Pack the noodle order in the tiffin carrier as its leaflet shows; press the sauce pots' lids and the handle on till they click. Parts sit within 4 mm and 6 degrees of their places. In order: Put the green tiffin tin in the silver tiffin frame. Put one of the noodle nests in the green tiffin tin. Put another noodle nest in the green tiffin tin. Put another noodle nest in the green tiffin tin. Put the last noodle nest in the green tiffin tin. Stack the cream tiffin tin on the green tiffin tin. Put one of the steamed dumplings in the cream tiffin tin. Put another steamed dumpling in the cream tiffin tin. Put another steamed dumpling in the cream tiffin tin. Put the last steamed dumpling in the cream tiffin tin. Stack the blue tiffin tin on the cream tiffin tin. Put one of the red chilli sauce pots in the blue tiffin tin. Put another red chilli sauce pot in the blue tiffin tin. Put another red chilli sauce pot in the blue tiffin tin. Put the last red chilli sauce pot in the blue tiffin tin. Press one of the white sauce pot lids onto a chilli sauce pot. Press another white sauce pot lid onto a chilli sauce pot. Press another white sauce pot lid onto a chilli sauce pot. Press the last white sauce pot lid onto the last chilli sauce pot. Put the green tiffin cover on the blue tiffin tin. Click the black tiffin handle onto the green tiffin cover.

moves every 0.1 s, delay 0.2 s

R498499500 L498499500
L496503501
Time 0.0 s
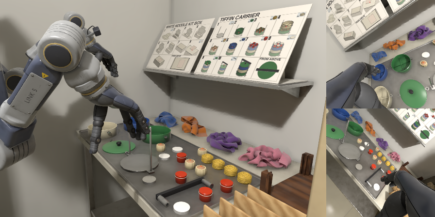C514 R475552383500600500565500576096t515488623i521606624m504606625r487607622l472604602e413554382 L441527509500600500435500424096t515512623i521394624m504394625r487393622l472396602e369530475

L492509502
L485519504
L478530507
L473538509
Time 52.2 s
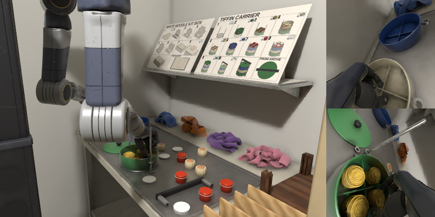C514 R490602471534594493520500598025t515519624i515573625m506545563r490543556l478542551e473537372 L423606558500600500479500402008t515470624i516438626m506457575r490460566l479461559e409536458

Rt500497500i500503500 Lt500496500i501506499
Rt500497500m500500501r500500501l500500501 Lt500498500i500501499
Ri499502500m500499505r500500503l500499504 Lt500496499i501507498m500500499
Rm500499506r500499504l500499503 Lt501492497i502511496m500500497r500500497l501499498
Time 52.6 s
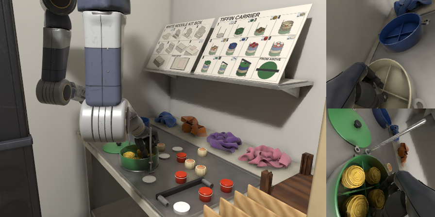C514 R490602471534594493520500598030t515515624i516577625m506545563r490542556l478542551e473537372 L423606559500600500479500402001t515466625i516443626m506457575r490460566l479461559e409536458

Rm500500506r500499507l501498505 Lt500494498i501510497
Ri500501500m500500506l500500503 Lt500495498i501507498m500500497r500500497l501500497
Rm500500505r500500504l500500503 Lm500500497r500500497l500500498
Rr500500502l500500502 Li501506498m500500497l500500498
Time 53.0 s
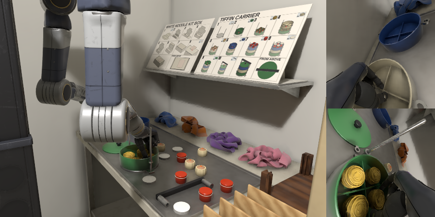C514 R490602471534594493520500598032t515514624i515578625m506544570r490540563l478540556e473537372 L423606558500600500479500402000t515466624i516445626m506457572r490460563l479460558e409536458

Lm500500497r500499498l500499498
Rm500500501r500500501
R499498499
R499494499l501499501 L500496499t500494498i501505498m500499499r500499499l500500499
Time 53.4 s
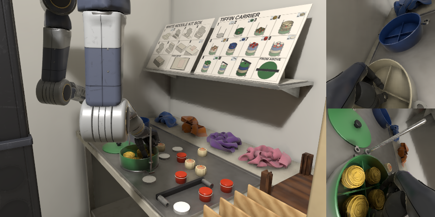C514 R490602471534594493520500598032t515514624i515579625m506544574r490540565l478540558e473537372 L423606559500600500479500402001t515467624i516445626m507457568r490459561l479460555e409536458

R500488499 L500491498
R506479501500500502500 L501484496
R512473504501501504500 L504478492
R523476510502501506500 L509471484t501494499i501506499
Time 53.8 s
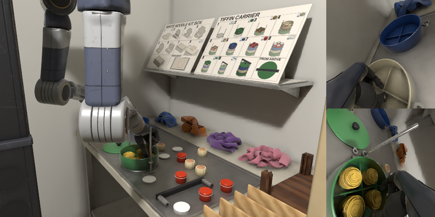C514 R490598471533594493520500598032t515514624i515579625m506544574r490540566l479539559e472537372 L423604558500600500479500402001t515466624i516445626m507456567r490458560l479460554e409536458

R534482515502502509500 L515467477t501492498i501508498m500500499r500500499l500499499
R539487510503502511500 L519467470500499500500t501491498i501509497m500500498r499499498
R540491500503502512500 L523467465t501490497i501510496m500500497l500499498
R537494484504502512500 L524466462500499499500t501489497i502511496r500499498
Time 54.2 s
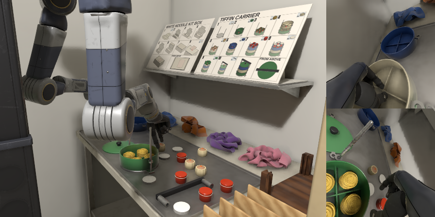C514 R503588477520598495523500597032t515514624i515579625m506544574r490540566l479539559e475537377 L430590549499600501480501402000t515466624i516445626m507455566r490458559l478459553e395532450

R533497469504502512500 L523466462t502488496i502512495m500500498
R530498460503502513500 L523466462i502512496e483490492
R529499458503502512500 L523466462r500500499e486493496
R527500460503502511500 L524467463500499500500e490495499
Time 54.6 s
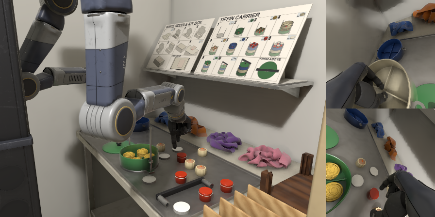C514 R517587468503600500526500597032t515514624i515579625m506544574r490540566l479539559e473537376 L439577535500600501481501402000t515465624i516446626m507455564r490457557l478459552e388528445

R525500464503502511500 L524469463
R519500474502501508500 L525472462
R511500483501500505500 L526476460
R504499492 L526480458
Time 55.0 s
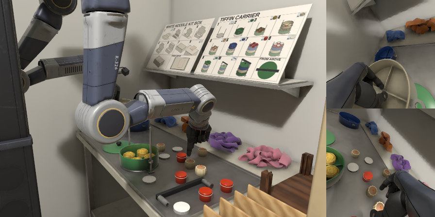C514 R528587452486599505529499596032t515514624i515579625m506544574r490540566l479539559e470537376 L450563518500600502482502402000t516465624i516445626m507455563r490457556l478459551e383525444

L527483457500499500500
R499500499 L528485456
L529486456
L529486456
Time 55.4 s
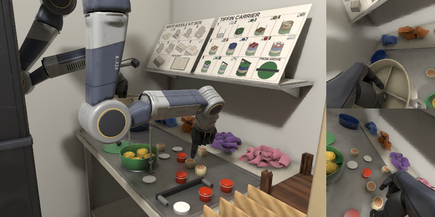C514 R530586449483598505528500596032t515514624i515579625m506544574r490540566l479539559e471537377 L462554499501600502483503401000t516465624i516446626m507455563r490457556l478459551e384528450

L527487458500500501500
L518492471
L509497486
L504499492499500500500
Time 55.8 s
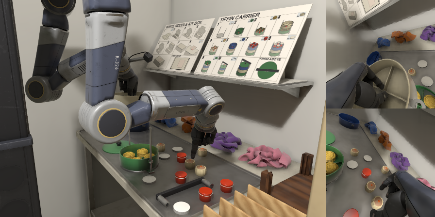C514 R530587449483598505528500596032t515514624i515579625m506544574r490540566l479539559e471537377 L474549481501600503484503401000t516465624i516446626m507455563r490457556l478459551e399535462

L503499492
R499499500 L504500492e509501498
L504500492e506501493
L504500493e506500492
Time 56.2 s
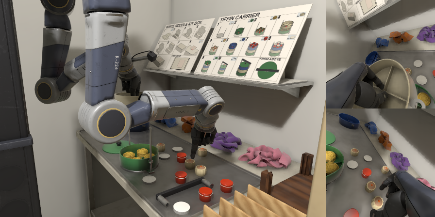C514 R530587449483598505528500596032t515514624i515579625m506544574r490540566l479539559e471537377 L476548477501600502484502401000t516465624i516446626m507455563r490457556l478459551e405536466

L505501492e505500492
L505508492e499498486
L504517492e490496477
L502525494e483493470
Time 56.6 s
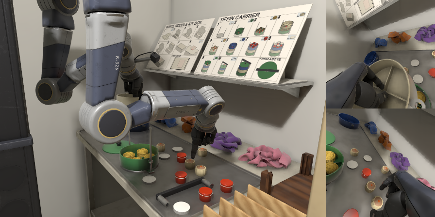C514 R530587449483598505528500596032t515514624i515579625m506544574r490540566l479539559e471537377 L479550474500600502484502401000t516465624i516446626m507455563r490457556l478459551e407536460

L500530497e481492474
L499529499
L498524500
L498517500
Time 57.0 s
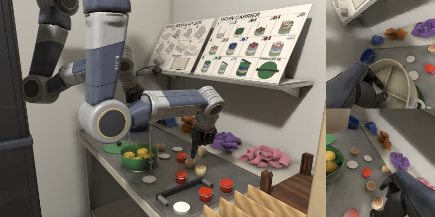C514 R530587449483598505528500596032t515514624i515579625m506544574r490540566l479539559e471537377 L480563472500600502484502401000t516465624i516446626m507455563r490457556l478459551e399533450

L499510500
hold
hold
hold
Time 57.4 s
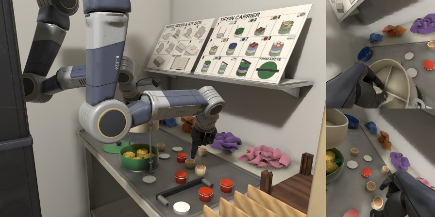C514 R530587449483598505528500596032t515514624i515579625m506544574r490540566l479539559e471537377 L480568472500600502484502401000t516465624i516446626m507455563r490457556l478459551e398533448

L499499500
hold
L498500501
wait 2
L499499500501500500500
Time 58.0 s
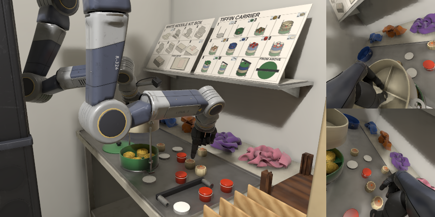C514 R530587449483598505528500596032t515514624i515579625m506544574r490540566l479539559e471537377 L480568473500600502484502401000t516465624i516446626m507455563r490457556l478459551e397532448

L499499500502500500500
L498500501503500499500
L498500501503501499500
R498499500 L498500500503501500500
